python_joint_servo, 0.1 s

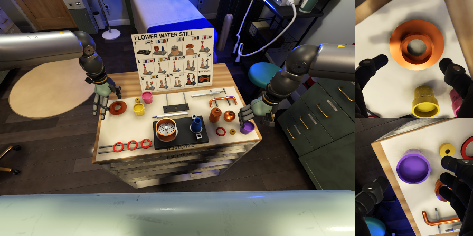R joints 111 59 -127 114 -69 2 56, 459 -336 960, 0 0 -100, 7 100 0, 69, tips 0 -44 145, 23 43 146, 0 43 146, -23 43 147. L joints 99 38 -122 79 -66 11 -75, 599 312 932, 0 0 -100, 90 -44 0, 68, tips 0 44 145, 23 -102 129, 0 -42 147, -23 -103 129. Torso joints 805. Base. Head -1 57. Camera 125 -1 1518, 54 -1 -84, -1 -100 0
right.servo_j([1.931, 1.024, -2.210, 1.988, -1.196, 0.040, 0.979])
right.gripper.move(0.069)
right.move_thumb(0.000, -0.044, 0.145)
right.move_index(0.023, 0.043, 0.146)
right.move_middle(0.000, 0.043, 0.146)
right.move_ring(-0.023, 0.043, 0.147)
left.servo_j([1.731, 0.665, -2.122, 1.386, -1.148, 0.200, -1.301])
left.gripper.move(0.068)
left.move_thumb(0.000, 0.044, 0.145)
left.move_index(0.023, -0.102, 0.129)
left.move_middle(0.000, -0.042, 0.147)
left.move_ring(-0.023, -0.103, 0.129)
torso.move(0.805)
base.move(0.000, 0.000, 0.000)
head.move(-0.015, 0.999)

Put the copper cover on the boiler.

right.gripper.move(0.070)
right.move_thumb(0.000, -0.045, 0.145)
left.servo_j([1.690, 0.650, -2.125, 1.355, -1.118, 0.187, -1.308])
left.gripper.move(0.066)
left.move_thumb(0.000, 0.042, 0.145)
left.move_index(0.023, -0.103, 0.129)
left.move_middle(0.000, -0.040, 0.147)
head.move(-0.016, 0.997)
